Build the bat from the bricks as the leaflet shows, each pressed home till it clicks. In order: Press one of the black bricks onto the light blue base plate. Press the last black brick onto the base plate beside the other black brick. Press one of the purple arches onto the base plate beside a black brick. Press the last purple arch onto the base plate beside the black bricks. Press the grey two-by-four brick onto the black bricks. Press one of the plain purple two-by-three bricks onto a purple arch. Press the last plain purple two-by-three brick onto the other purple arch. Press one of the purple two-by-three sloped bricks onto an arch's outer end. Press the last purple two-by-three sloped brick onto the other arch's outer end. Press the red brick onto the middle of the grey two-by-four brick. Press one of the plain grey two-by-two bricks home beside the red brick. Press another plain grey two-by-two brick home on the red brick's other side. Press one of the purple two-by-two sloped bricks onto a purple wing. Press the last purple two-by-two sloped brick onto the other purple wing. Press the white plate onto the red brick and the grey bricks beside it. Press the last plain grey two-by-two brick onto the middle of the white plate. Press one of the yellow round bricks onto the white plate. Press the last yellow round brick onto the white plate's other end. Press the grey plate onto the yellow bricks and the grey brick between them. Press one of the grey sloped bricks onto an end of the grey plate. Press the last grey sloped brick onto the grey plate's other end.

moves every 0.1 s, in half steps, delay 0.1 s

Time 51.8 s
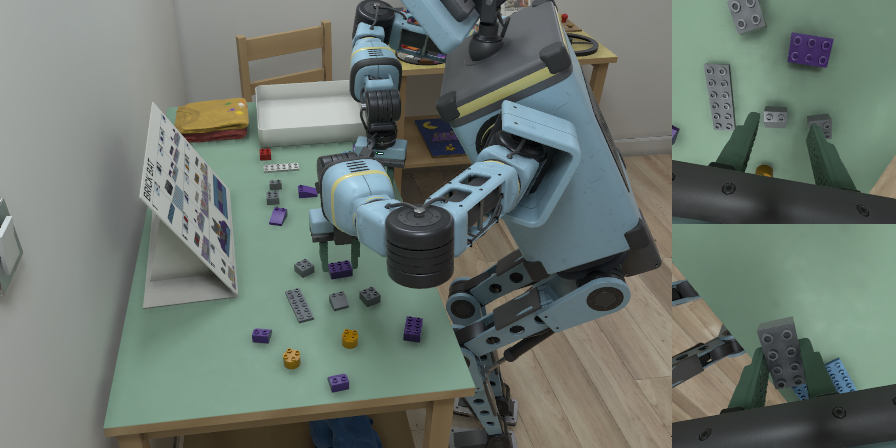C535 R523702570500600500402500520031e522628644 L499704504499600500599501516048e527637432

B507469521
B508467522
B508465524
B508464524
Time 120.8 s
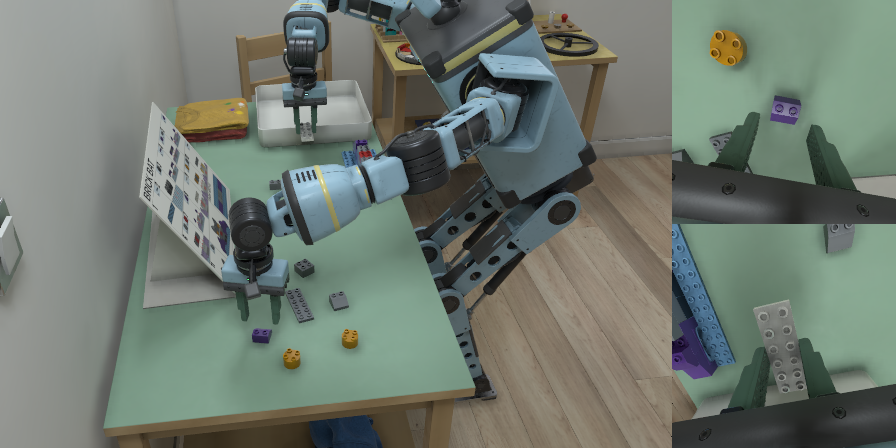C535 R478697638500600499401500488031e492625712 L461711473500600500401500516049e533640495

L499500502
hold
L500506500
L502524501
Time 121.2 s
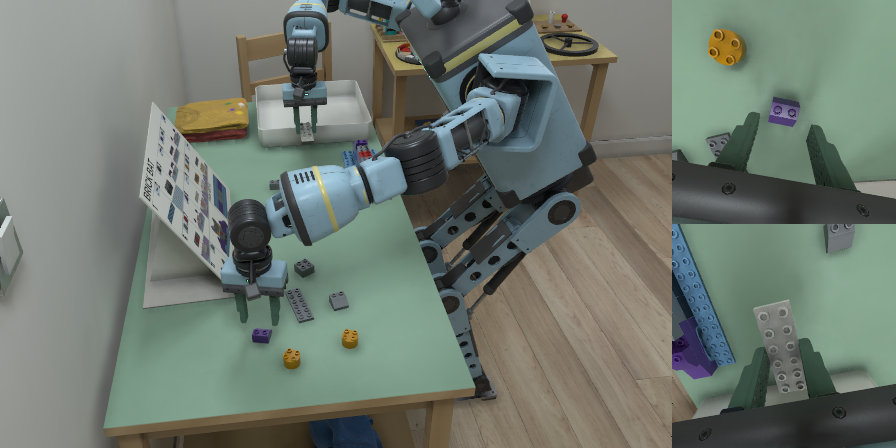C535 R478697638500600499401500488031e492625712 L461712473501600500401501515049e533640496

L501538503500498500500
L501538503
L500530500
L500520500
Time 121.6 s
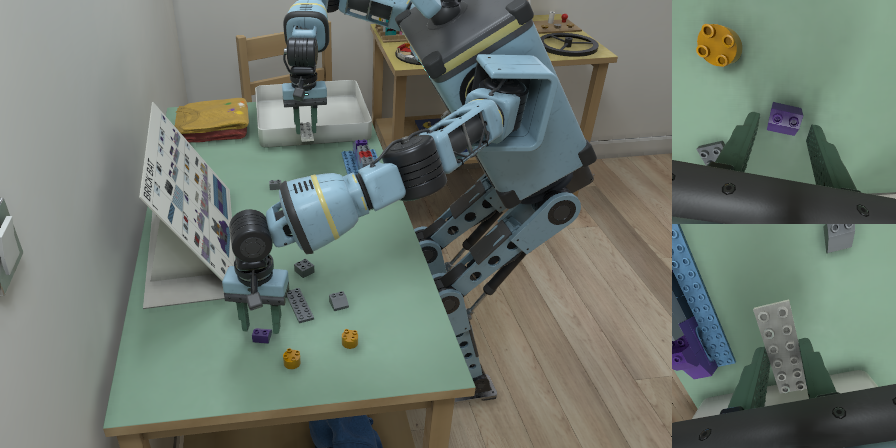C535 R478697638500600499401500488031e492625712 L461718474501600500401501514049e532643496

L500512500
L500506500
hold
hold
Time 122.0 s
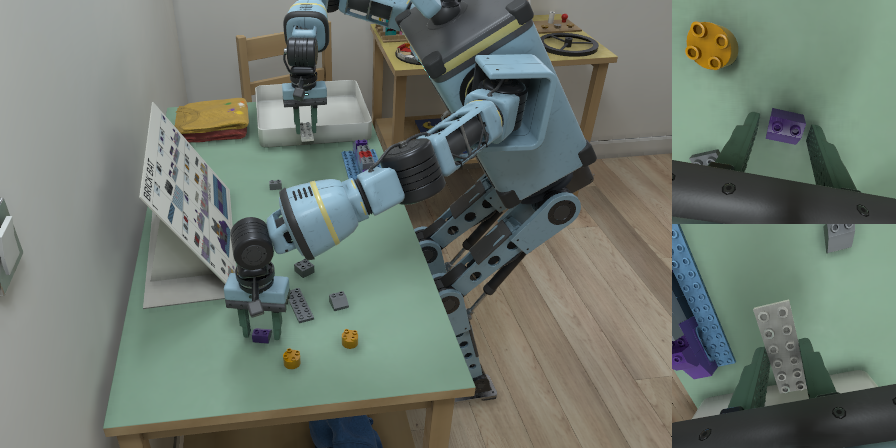C535 R478697638500600499401500488031e492625712 L461722473501600500401501514049e531645496

L500498500500500500460
L500498500500500500460
L500500500500500500460
L500500500500500500490
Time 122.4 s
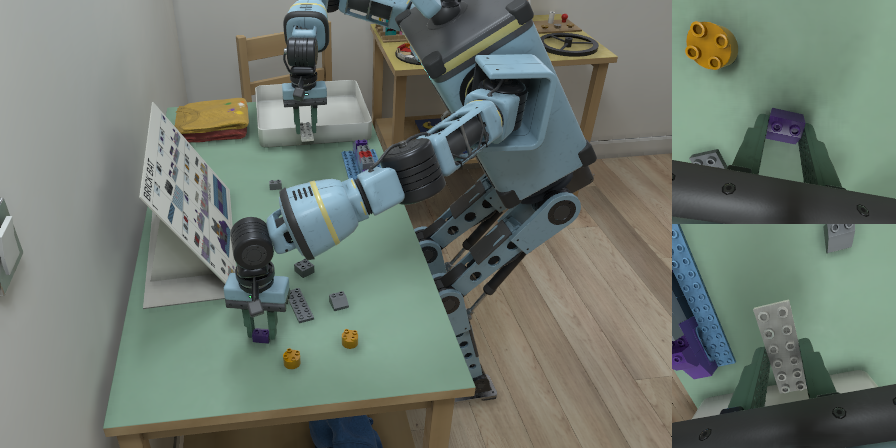C535 R478697638500600499401500488031e492625712 L461721474501600500401501514031e531645496

L500500500500500500490
L500486500500500500490
L501466503500504500500
L508442520500526500500e523456485
